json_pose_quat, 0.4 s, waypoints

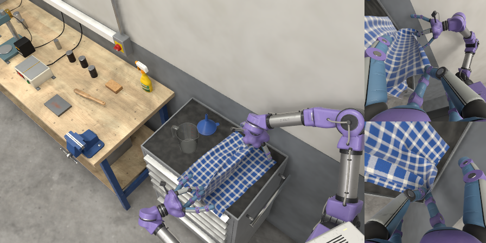R 523 -523 145, 5 -27 -96, -39 -89 23, 0, tips 0 -8 181, 115 0 177, 2 8 183, -115 0 177. L 596 -138 151, -44 -90 1, 31 -14 94, 0, tips 0 10 181, 115 0 177, -8 -2 180, -116 0 177. Camera 166 390 1640, 40 -43 -81, -80 -60 -7
{"right": {"position": [0.523, -0.523, 0.145], "rotation": [0.131, 0.971, -0.193, 0.054], "gripper": 0.000, "thumb": [0.000, -0.008, 0.181], "index": [0.115, 0.000, 0.177], "middle": [0.002, 0.008, 0.183], "ring": [-0.115, 0.000, 0.177]}, "left": {"position": [0.596, -0.138, 0.151], "rotation": [0.655, 0.701, -0.038, -0.279], "gripper": 0.000, "thumb": [0.000, 0.010, 0.181], "index": [0.115, 0.000, 0.177], "middle": [-0.008, -0.002, 0.180], "ring": [-0.116, 0.000, 0.177]}}

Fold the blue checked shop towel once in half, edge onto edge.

{"right": {"position": [0.497, -0.526, 0.115], "rotation": [0.160, 0.972, -0.169, 0.013], "thumb": [0.000, 0.010, 0.170], "index": [0.116, 0.000, 0.177], "middle": [0.000, -0.018, 0.168], "ring": [-0.116, 0.000, 0.177]}, "left": {"position": [0.571, -0.133, 0.119], "rotation": [0.682, 0.670, -0.099, -0.277], "thumb": [0.000, -0.009, 0.170], "middle": [0.000, 0.018, 0.168]}}
